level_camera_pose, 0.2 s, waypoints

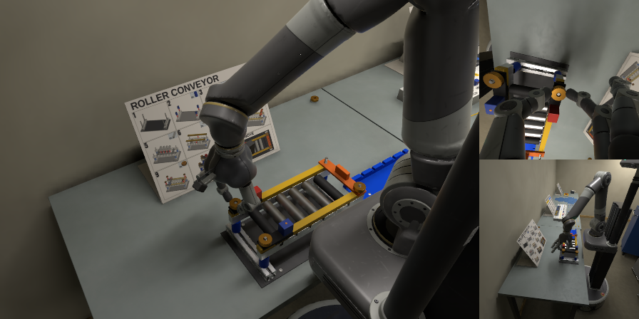R -21 686 608, 3 100 8, -69 -4 72, 26, tips 0 -26 175, 30 99 175, 0 23 178, -30 99 175. Base. Camera 1635, -1 67 74, 100 1 0
R495672402503600508431496572026t500500500i500500500m500500500r500500500 B500500500

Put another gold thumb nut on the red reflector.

R492672405503600508431496572048t500486500i500512492m500514500r500512492
